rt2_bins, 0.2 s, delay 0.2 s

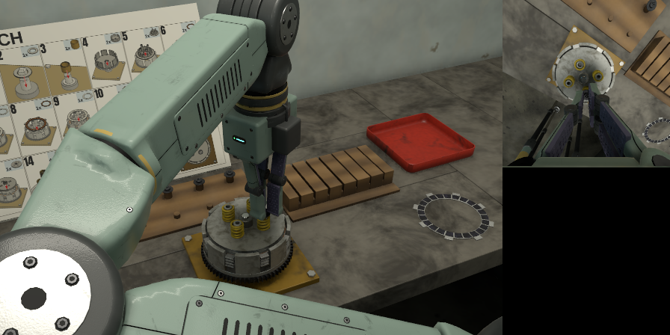R 615 14 118, 0 -1 -100, 40 -92 1, 8. Base. Camera 167 286 538, 71 -41 -57, -51 -86 -3

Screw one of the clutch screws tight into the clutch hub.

0 128 128 128 128 128 50 241 128 128 128
